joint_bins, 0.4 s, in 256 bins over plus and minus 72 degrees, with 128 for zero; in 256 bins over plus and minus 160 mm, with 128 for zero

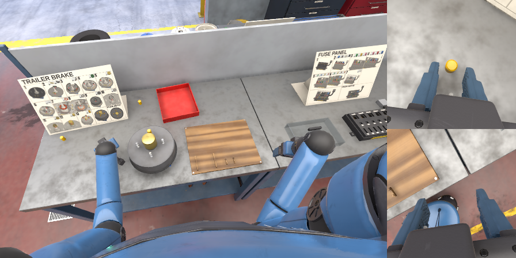R joints 43 -6 130 7 -109 -21, 344 -432 167, 26 -9 -96, -34 -94 0, 69. L joints 8 6 82 -17 -51 28, 594 342 28, 56 32 -76, 49 -87 0, 36. Torso joints 808. Base. Camera 98 -12 850, 53 -9 -84, -17 -99 0

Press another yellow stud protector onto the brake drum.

128 128 128 128 128 128 187 129 133 117 127 135 129 98 128 128 128 128
